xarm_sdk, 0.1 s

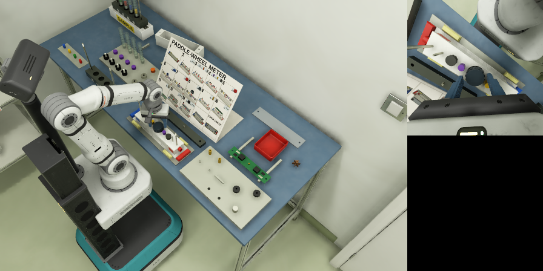R 304 -6 59, 1 -1 -100, -66 75 -1, 55. Base. Camera -207 -819 1356, 39 40 -83, 72 -69 0
arm.set_servo_cartesian([303.6, -6.0, 58.6, -179.2, 0.1, -138.8])
arm.set_gripper_position(424)
base.move(0.0, 0.0, 0.0)

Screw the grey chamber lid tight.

arm.set_servo_cartesian([303.6, -6.1, 58.5, -179.3, -0.1, -109.8])
base.move(0.1, 0.1, 0.0)
